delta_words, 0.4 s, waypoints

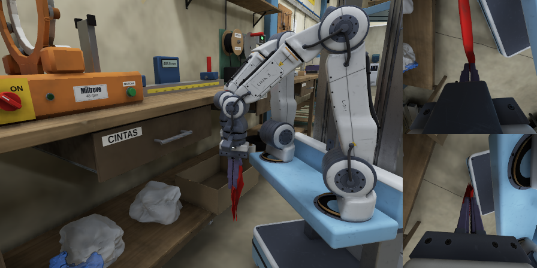R 129 344 836, 21 98 0, 96 -21 -17, 2. L 85 344 658, -3 100 1, 96 4 -29, 2. Camera 707, -1 26 96, 100 3 0

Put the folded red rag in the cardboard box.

R down 106 tipaway 0 close 2 L down 106 tipaway 0 close 2
